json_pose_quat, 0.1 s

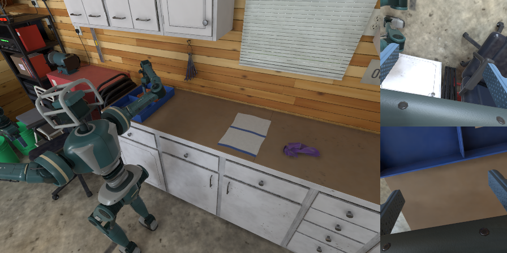R 128 -657 204, 1 0 -100, 0 -100 0, 110. L 420 178 236, 1 -2 -100, 100 1 0, 110. Base. Camera -867 452 984, 39 -67 -63, -88 -47 -5
{"right": {"position": [0.128, -0.657, 0.204], "rotation": [0.002, -1.000, 0.002, -0.005], "gripper": 0.110}, "left": {"position": [0.420, 0.178, 0.236], "rotation": [0.010, 0.703, 0.711, -0.006], "gripper": 0.110}, "base": [0.000, 0.000, 0.000]}

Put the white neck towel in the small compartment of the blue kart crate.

{"right": {"position": [0.129, -0.658, 0.203], "rotation": [0.002, -1.000, 0.002, -0.004]}, "left": {"position": [0.421, 0.177, 0.235], "rotation": [0.008, 0.703, 0.711, -0.006]}, "base": [-0.001, 0.001, -0.003]}
